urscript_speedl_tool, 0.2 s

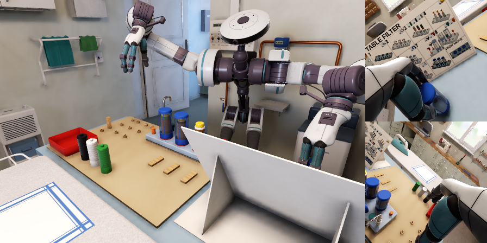R -202 151 1023, 0 100 0, -38 0 -92, 119, tips 21 -13 152, 30 130 154, 6 130 155. L 347 366 529, 0 100 0, 64 0 77, 53, tips 22 -19 153, 31 -94 155, 6 -89 155. Base. Camera 479, -1 38 92, 100 2 0

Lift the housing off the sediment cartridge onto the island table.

speedl(in_tool([0.000, 0.000, 0.000, 0.00, 0.00, 0.00]), a=5) # right
rq_move(0) # right
set_thumb([0.000, 0.000, 0.000]) # right
set_index([0.000, 0.000, 0.000]) # right
set_middle([0.000, 0.000, 0.000]) # right
speedl(in_tool([0.000, 0.000, 0.000, 0.00, 0.00, 0.00]), a=5) # left
rq_move(104) # left
set_thumb([-0.003, 0.027, 0.000]) # left
set_index([-0.002, -0.035, 0.000]) # left
set_middle([0.000, -0.056, 0.000]) # left
set_base([0.000, 0.000, 0.00])
